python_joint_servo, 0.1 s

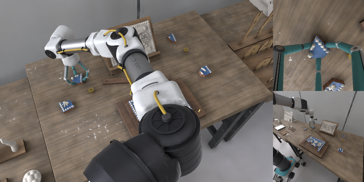R joints 70 30 -100 56 86 -65 -136, 678 -311 17, 0 0 -100, -96 27 0, 43, tips 0 -27 199, 25 14 199, -25 14 200. Torso joints 518. Base. Camera -50 -49 997, 40 -37 -84, -68 -74 0
arm.servo_j([1.229, 0.531, -1.738, 0.976, 1.503, -1.128, -2.378])
arm.gripper.move(0.043)
arm.move_thumb(0.000, -0.027, 0.199)
arm.move_index(0.025, 0.014, 0.199)
arm.move_middle(-0.025, 0.014, 0.200)
torso.move(0.518)
base.move(0.000, 0.000, 0.000)

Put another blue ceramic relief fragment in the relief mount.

arm.servo_j([1.230, 0.531, -1.738, 0.978, 1.503, -1.128, -2.377])
arm.gripper.move(0.027)
arm.move_thumb(0.000, -0.011, 0.194)
arm.move_index(0.004, 0.002, 0.192)
arm.move_middle(-0.003, 0.002, 0.192)
